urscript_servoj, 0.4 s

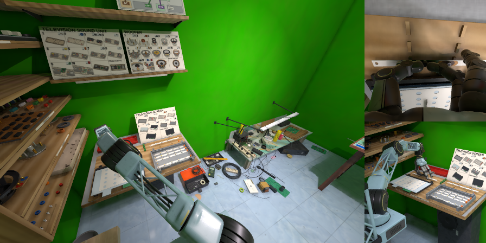R joints -35 72 -27 42 21 73 109, 892 381 36, -1 -10 -99, 0 -99 10, 6, tips 0 -16 158, 30 94 176, 0 13 160, -30 95 176. Torso joints 505. Base. Camera 22 168 838, 77 -34 -54, -40 -91 0
servoj([-0.6114, 1.2506, -0.4703, 0.7254, 0.3697, 1.2753, 1.8940])
rq_move(244)
set_thumb([0.000, -0.016, 0.158])
set_index([0.030, 0.094, 0.176])
set_middle([0.000, 0.013, 0.160])
set_ring([-0.030, 0.095, 0.176])
set_torso([0.505])
set_base([0.000, 0.000, 0.0000])

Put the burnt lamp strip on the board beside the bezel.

servoj([-0.6124, 1.2534, -0.4676, 0.7378, 0.3721, 1.2548, 1.8913])
rq_move(240)
set_thumb([0.000, -0.018, 0.158])
set_middle([0.000, 0.015, 0.160])
set_ring([-0.030, 0.095, 0.177])
